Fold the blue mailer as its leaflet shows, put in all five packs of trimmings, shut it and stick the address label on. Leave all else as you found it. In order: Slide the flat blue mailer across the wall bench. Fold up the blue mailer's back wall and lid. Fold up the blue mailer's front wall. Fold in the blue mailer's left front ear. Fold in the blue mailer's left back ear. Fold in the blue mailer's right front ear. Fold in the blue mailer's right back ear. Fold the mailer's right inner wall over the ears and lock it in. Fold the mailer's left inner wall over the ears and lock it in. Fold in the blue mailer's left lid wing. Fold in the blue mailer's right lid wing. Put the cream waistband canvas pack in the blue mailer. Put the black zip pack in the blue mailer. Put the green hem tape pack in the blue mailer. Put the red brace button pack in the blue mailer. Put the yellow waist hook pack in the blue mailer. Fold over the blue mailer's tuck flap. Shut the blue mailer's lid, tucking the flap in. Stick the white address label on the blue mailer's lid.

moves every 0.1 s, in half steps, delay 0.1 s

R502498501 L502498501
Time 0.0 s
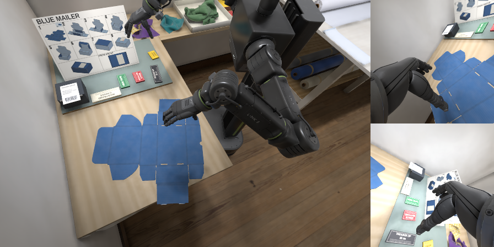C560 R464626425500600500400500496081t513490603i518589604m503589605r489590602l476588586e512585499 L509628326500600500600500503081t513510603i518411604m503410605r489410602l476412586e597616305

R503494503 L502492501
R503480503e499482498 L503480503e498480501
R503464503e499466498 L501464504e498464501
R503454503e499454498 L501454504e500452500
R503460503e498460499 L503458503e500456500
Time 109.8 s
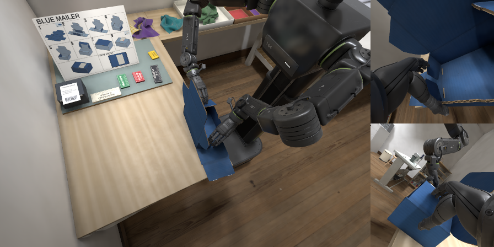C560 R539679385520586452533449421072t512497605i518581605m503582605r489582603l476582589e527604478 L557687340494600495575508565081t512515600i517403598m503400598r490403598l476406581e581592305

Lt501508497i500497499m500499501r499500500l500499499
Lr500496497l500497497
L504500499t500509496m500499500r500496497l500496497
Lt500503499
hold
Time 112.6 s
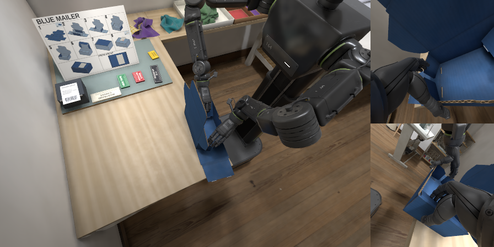C560 R544691382502600495525494403048t513509605i517569605m503570605r489568603l477569592e520596456 L557688340494600495575508565081t513520597i517400598m503400599r490400596l476403579e582593305

Rt500507499i500493500m500496500r500499500l500495500
hold
Rt500506499i500495500m500495500l500494500
Ri500494500m500496500r500499500l500496500
Rt500505500i500493500m500496500l500497500
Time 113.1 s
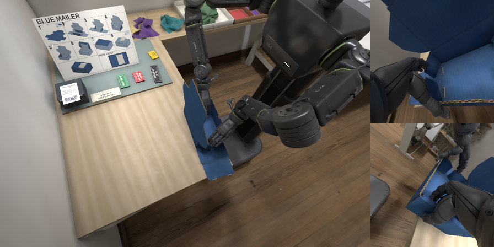C560 R544693383498600505525505403041t513514604i517566605m504568605r489568602l477565592e520593448 L557688340494600495575508565081t513520597i517400598m503400599r490400596l476403579e582593305

Rt501507499i500493499r500498500l500498500
R504498501t501510499i500493499m500496500l500498500
Rl500498500
R504496501t500506500r500499500l500497500
Rt500502500i500496500
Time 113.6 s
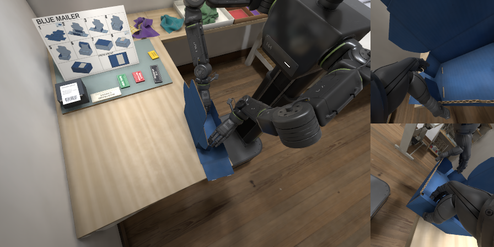C560 R544693383498600505525506403033t513517604i518562605m504563605r489566602l477561592e520593448 L557688340494600495575508565081t513521597i517400598m503400599r490400596l476403579e582593305

Rt499500500i500497500
Ri500498500m499500500
R502500501t499500500i500499500r500499500
Rm500501500
Rt501500500
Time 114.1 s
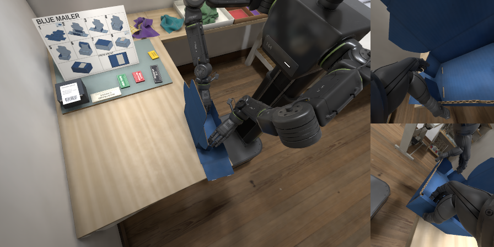C560 R544693383498600505525505403034t512516605i518561606m503563605r489565603l477558592e520592448 L557688340494600495575508565081t513521597i517400598m503400599r490400596l476403579e582593305

Re501508504
Rr500499500e501516518
Re503526530
Re505534538
Re509546545
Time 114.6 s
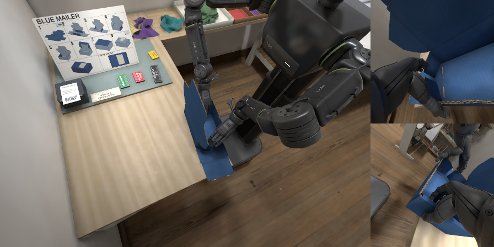C560 R544693383498600505525506403035t513514605i518562606m503563605r490564603l477558592e520595451 L557688340494600495575508565081t513521597i517400598m503400599r490400596l476403579e582593305

Rt499500500e514556554
R502500501i500499500r500499500e519564557
Re525570557
Re534578557
R501506504503494497500t501506499i500498499m500499499r500499499e527560536
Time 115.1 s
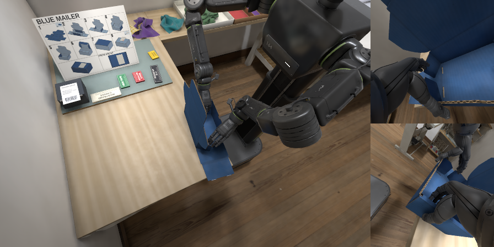C560 R544693383498600505525506403036t512514605i518562606m503563605r490563603l477558592e523606462 L557688340494600495575508565081t513521597i517400598m503400599r490400596l476403579e582593305

R498516507510486493500t501510498i500496499m500498499r500498499
R497524509517480487500t501508499
R497528509520476484500t500507499i500495499m500498500l500499500
R500524506517480487500t500506499i500494499m500497500
R502514506510486491500t500506499i500493499l500498500
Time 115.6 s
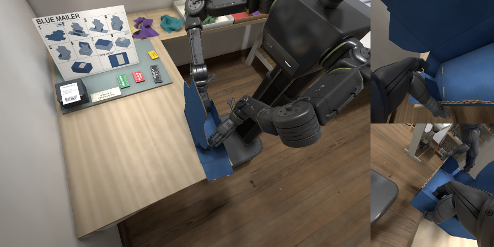C560 R544696384504599514535511407027t513521604i518559605m503561604r490561602l477558592e525613462 L557688340494600495575508565081t513521597i517400598m503400599r490400596l476403579e582593305

R502508506503494495500t500508499m500498500 Lt501500500
R502508506499498498500t500509498i500492499m500498500 Lt500500501
R502508506498500499500t499510498i500491499r500499500
R502508506498500499500t499511497i500490498m500497499
R502508508493500496500 Lt500500499
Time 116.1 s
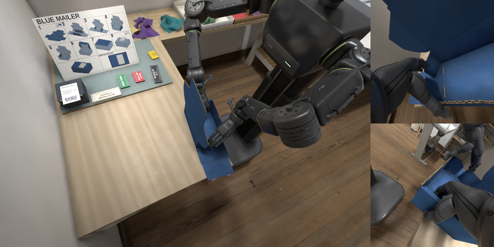C560 R544697385508598516540512409026t514521604i517559605m503560605r490561602l476556592e525613461 L557688340494600495575508565081t513521598i517400598m503400599r490400596l476403579e582593305

R501508510485500492500t500513497i500489498m500497499r500499500 Lt499500499
R500508513478498490500 Lt500500499
R500508513473498487500
R499510511476500490500 Lt502500500
R500514508488500495500t499510497i500488497m500497499r500499500
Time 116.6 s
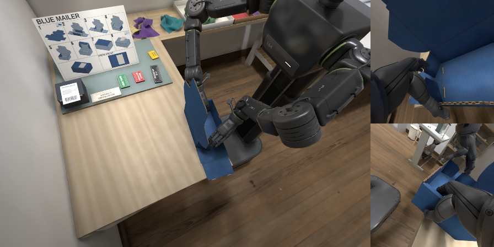C560 R544698385514599505541499409023t514523603i517559605m503559604r490559602l476556592e528616466 L557688340494600495575508565081t512521597i517400598m503400599r490400596l476403579e582593305

R500514506498500501500
R502516506503500503500 Lt502500500
R501518504505500503500t498508498i500488497r500499500
R501520504507500502500 Lt501500501
R501522504507500502500t500511497i500490498
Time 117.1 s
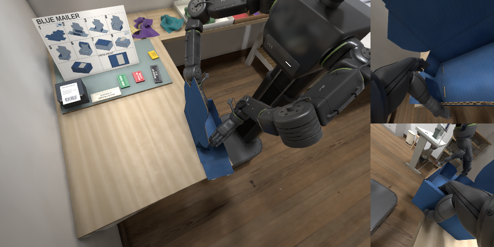C560 R544698385515599500540494409023t514524603i518560605m503559604r490559602l476556592e529618469 L557688340494600495575508565081t514521597i517400598m503400599r490400596l476403579e582593305

R502520506505500503500 Lt500499501
Lt499499500
hold
Lt499499500
hold
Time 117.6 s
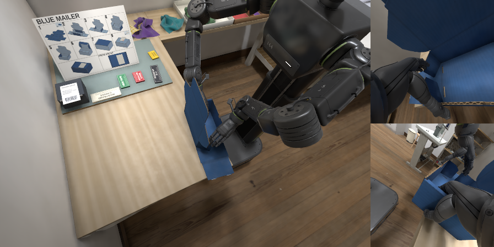C560 R544699385514599501540495409024t514523603i518560605m503560604r490558602l476556592e529618467 L557688340494600495575508565081t513521597i517400598m503400599r490400596l476403579e582593305

hold
R501508510495500497500t500516495i499486497m500496500r500498500
R502502514485500492500t501517495
R503498516478500490500
R503494516476500490500i500485497m501494499
R503492510481500493500
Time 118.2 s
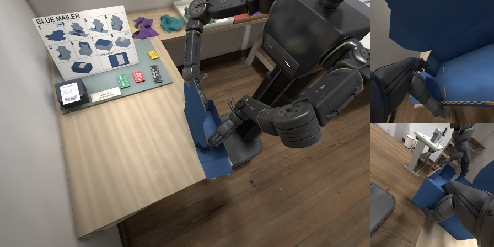C560 R544699387519598493540486410023t514525603i517561605m503560605r489558602l476556592e531621471 L557688340494600495575508565081t513521597i517400598m503400599r490400596l476403579e582593305

Rt500518494i500482496m501492498r500497499l500497500
hold
hold
hold
hold
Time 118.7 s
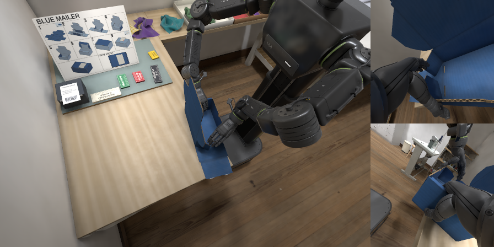C560 R544698387521597487540479411018t515526603i518557606m504556604r490555601l476553592e534623475 L557688340494600495575508565081t512520598i517400598m503400599r490400596l476403579e582593305

hold
hold
hold
hold
R502500501512502505500t500521491i499484494m500495498r500499500
R504502501521504508500t501524490i499482494m500494498e471466473
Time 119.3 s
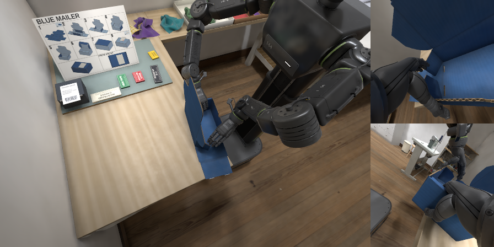C560 R544698387521597487540479411017t515526603i518557606m504555604r490555601l476553592e534623475 L557688340494600495575508565081t512520598i517400598m503400599r490400596l476403579e582593305

R504500501529504512500t502526489i499480493m500492498r500498500l500498500
R505500503529504512500i500480493
R501498504514504506500t503526488i500480493m500492498l501497500
R501498504496502499500
R502498506483500493500t503525488i499482493m500493498r500499500l500497500
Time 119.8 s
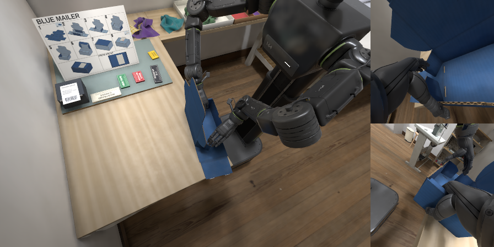C560 R544699388514599502538496407009t513531603i518552605m504552604r490553601l477551592e528616470 L557688340494600495575508565081t512520598i517400598m503400599r490400596l476403579e582593305

R502500506476500490500
R499500504474500489500
R501500504474500491500i499482493m500494498r500499500l500498500
R501502502481500493500
Lt500501500
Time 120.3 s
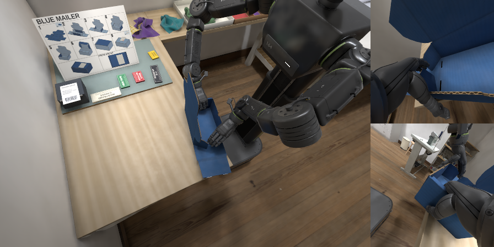C560 R544698388520597488537481409004t514533602i519550605m504548604r490552601l476548592e533622476 L557688340494600495575508565081t512520598i517400598m503400599r490400596l476403579e582593305

hold
R502500501t501524488m500496498r500499500
hold
Lt501500500
R502500501504500499500t501522489i496484493m500497498r500499500
R504500501511500501500t500520491
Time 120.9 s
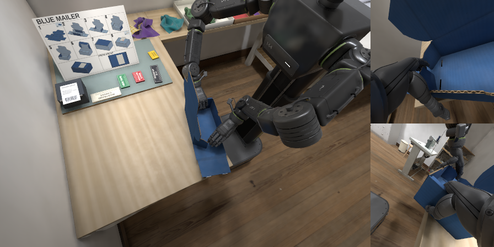C560 R544698388520597483537477410004t515533603i521550605m503547604r490551601l477547592e535623477 L557688340494600495575508565081t512521597i517400598m503400599r490400596l476403579e582593305

R504502499518500505500t500519492i497485494 Lt501499500
R505502496523500506500t501518492 Lt500499500
R505502496521500506500t501517492i500485494e473468464
R503504497514502506500
R502506499509500503500
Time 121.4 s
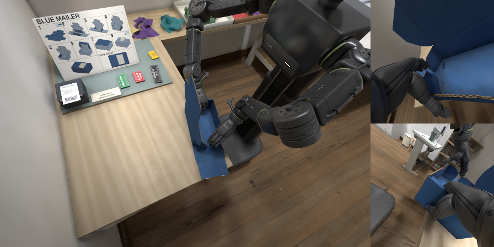C560 R544699388517598495538489408004t514533603i517550605m503548604r490550601l476547592e530619473 L557688340494600495575508565081t513521597i517400598m503400599r490400596l476403579e582593305

R502508501507500502500t501516493i500486495m501496499
R502510501507500502500
R502512499507500502500t500515493
R502514499i500485494m500496498
hold
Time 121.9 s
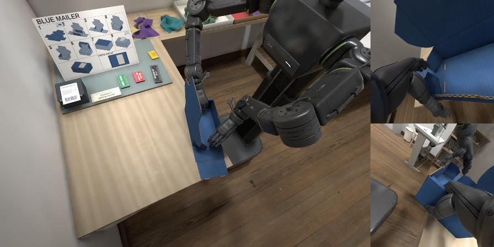C560 R544699388514599500537495407004t514533602i517551606m504549604r490550601l476547592e528616470 L557688340494600495575508565081t513521597i517400598m503400599r490400596l476403579e582593305

hold
hold
R503510503t501522489i498483493m500496498r500499500 L504480499500512500500
R503508503t502523488m500495498 L509460495500526500500
R503506503t502524487i498481492m500494498l500499500 L513446494500536500500e531446466
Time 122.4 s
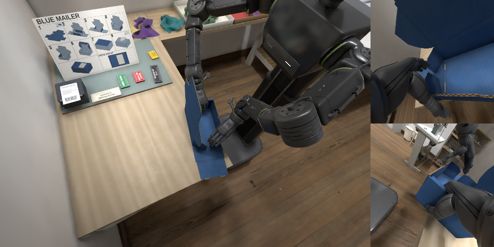C560 R544699388514599501537496407003t515533602i517550605m503548603r490549601l476547592e528616469 L557686340493600495578508563081t513521597i517400598m503400599r490400596l476403579e582592304

R501504502502498499500t502524488r500499500 L520444490500542500500t500503498i500497498m500497498r500497498l500498498e555456446
R495504504502492499500 L549450469499544502500t500506496i500494495m500494495r500494496l499496496e618488400
R489504505502486499500e501504496 L583454448498546507500t500503498i500498498m500497498r500497498l500498498e701522369
R485502505502480499500e501510489 L604462436498548513500t500506495i500494495m500494495r500494495l499496496e770542371
R482502503502478499500 L608472436497548518500t500505496i500494495m500493495r500493495l498494493e807544409
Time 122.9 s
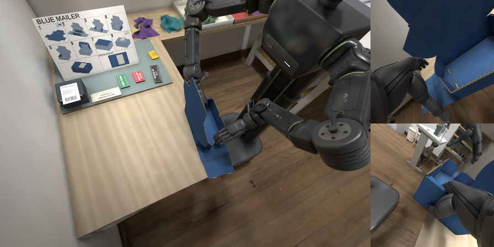C560 R542699389513599502542497409003t517533603i524549605m503548604r490548601l477546592e528616469 L566676334491600497593509536081t513525594i517396595m503396596r490395593l476400576e599586289

R480502502501478498500 L600490449497550524500e799540461
R478502504499478498500 L590506467496550528500t500503497m500497498e764530503
R476502505499478498500 L584520479495552533500e714518530
R478502504499480498500 L576526483495550531500e657506537
R484502503499486498500t499526486i493481491r500499500 L559524489497536520500
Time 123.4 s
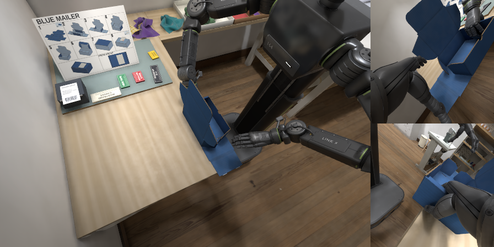C560 R538699389513599505555497417003t517532603i524549605m503548604r490548601l477546592e528617467 L584675325471596501596529500081t513531589i517390590m503389591r490389588l474395569e656594279

L536518494498520509500
R496502501 L516508499501508502500
Ri499482492m501493497r500499500
hold
L501500502
